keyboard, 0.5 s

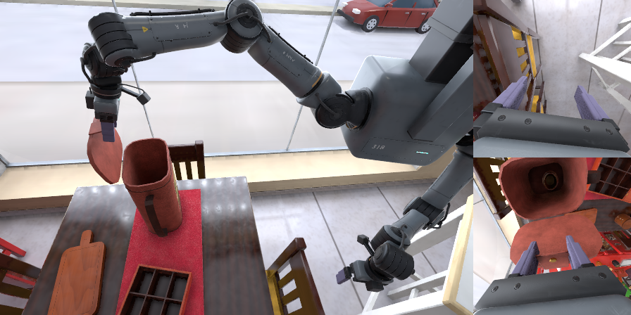R -339 432 481, -26 96 -7, 27 0 -96, 55. L 446 775 181, 0 100 0, 99 0 -11, 94. Base. Camera 1700, 5 74 68, 100 -7 0

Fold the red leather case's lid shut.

R> d91 f37 w25 i3 l10 x3
